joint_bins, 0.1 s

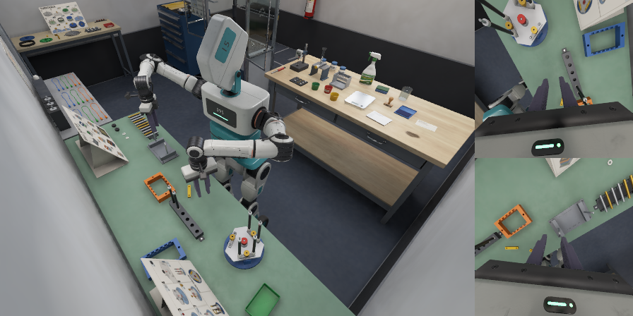R joints 139 65 -118 119 -64 96 101, 355 -295 1111, 0 0 -100, -77 -64 0, 37. L joints 118 40 -106 93 -69 92 -61, 477 206 1092, 0 0 -100, 93 -37 0, 29. Torso joints 398. Base. Camera 863 730 1935, -53 -46 -71, -65 76 0

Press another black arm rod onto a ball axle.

128 128 128 128 128 128 128 73 124 112 128 117 129 125 125 57 128 128 128 128
